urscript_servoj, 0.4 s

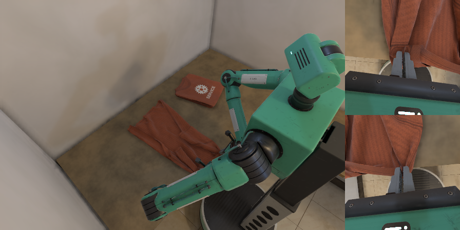R joints 65 1 -142 120 -164 85 147, 271 -13 56, 47 11 -88, 6 -99 -9, 5. L joints 43 46 -118 127 -9 -73 -69, 291 171 48, 47 -10 -88, -5 -99 9, 4. Torso joints 830. Base. Camera 28 641 1242, 45 -44 -78, -73 -69 -3
servoj([1.1422, 0.0130, -2.4818, 2.0874, -2.8677, 1.4840, 2.5657]) # right
rq_move(243) # right
servoj([0.7477, 0.8086, -2.0644, 2.2088, -0.1520, -1.2822, -1.2061]) # left
rq_move(247) # left
set_torso([0.830])
set_base([0.000, 0.000, 0.0000])

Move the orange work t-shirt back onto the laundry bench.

servoj([1.1172, -0.0670, -2.5599, 2.0503, -2.8641, 1.4853, 2.6625]) # right
rq_move(240) # right
servoj([0.6935, 0.7929, -2.0841, 2.1752, -0.2144, -1.2876, -1.1716]) # left
rq_move(255) # left
set_base([0.000, 0.000, 0.0003])
